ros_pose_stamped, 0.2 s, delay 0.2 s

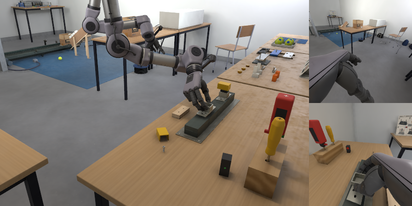R 391 -446 74, 41 -42 -81, -71 -70 0, 27, tips 15 25 124, 22 67 126, 5 67 125, -12 43 56, -28 40 51. L 360 326 103, 60 12 -79, 25 -97 4, 96, tips 15 12 123, 26 -105 124, 5 -106 125, -16 -106 122, -40 -102 103. Base. Camera 39 -1236 475, 17 89 -43, 98 -18 2
right_pose: {position: {x: 0.3912, y: -0.4458, z: 0.0739}, orientation: {x: 0.877, y: -0.368, z: 0.285, w: 0.120}}
right_gripper: {position: 0.0271}
right_thumb: {thumb_x: 0.0148, thumb_y: 0.0249, thumb_z: 0.1240}
right_index: {index_x: 0.0222, index_y: 0.0669, index_z: 0.1255}
right_middle: {middle_x: 0.0050, middle_y: 0.0672, middle_z: 0.1247}
right_ring: {ring_x: -0.0118, ring_y: 0.0434, ring_z: 0.0558}
right_little: {little_x: -0.0277, little_y: 0.0400, little_z: 0.0510}
left_pose: {position: {x: 0.3605, y: 0.3263, z: 0.1032}, orientation: {x: -0.937, y: -0.123, z: -0.325, w: 0.024}}
left_gripper: {position: 0.0960}
left_thumb: {thumb_x: 0.0150, thumb_y: 0.0120, thumb_z: 0.1231}
left_index: {index_x: 0.0259, index_y: -0.1054, index_z: 0.1244}
left_middle: {middle_x: 0.0050, middle_y: -0.1062, middle_z: 0.1253}
left_ring: {ring_x: -0.0161, ring_y: -0.1064, ring_z: 0.1217}
left_little: {little_x: -0.0397, little_y: -0.1020, little_z: 0.1032}
base: {forward: 0.0000, left: 0.0000, turn_left: 0.000}

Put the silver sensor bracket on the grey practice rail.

right_pose: {position: {x: 0.3908, y: -0.4459, z: 0.0631}, orientation: {x: 0.877, y: -0.368, z: 0.284, w: 0.119}}
right_gripper: {position: 0.0123}
right_thumb: {thumb_x: 0.0180, thumb_y: 0.0519, thumb_z: 0.1151}
right_index: {index_x: 0.0213, index_y: 0.0515, index_z: 0.1210}
right_middle: {middle_x: 0.0050, middle_y: 0.0557, middle_z: 0.1202}
right_ring: {ring_x: -0.0117, ring_y: 0.0430, ring_z: 0.0558}
right_little: {little_x: -0.0275, little_y: 0.0401, little_z: 0.0509}
left_pose: {position: {x: 0.3609, y: 0.3261, z: 0.1036}, orientation: {x: -0.937, y: -0.123, z: -0.325, w: 0.024}}
